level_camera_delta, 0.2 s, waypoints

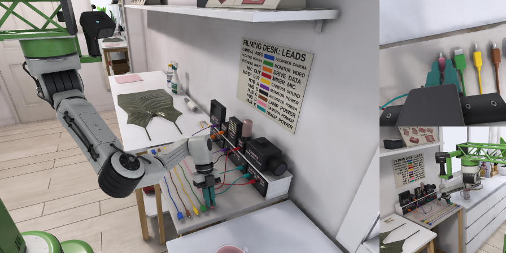R 72 671 620, 15 91 -39, -93 0 -36, 11. Base. Camera 1492, 0 48 88, 100 1 0

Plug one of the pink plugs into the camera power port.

R500466507500488501489 B500500500
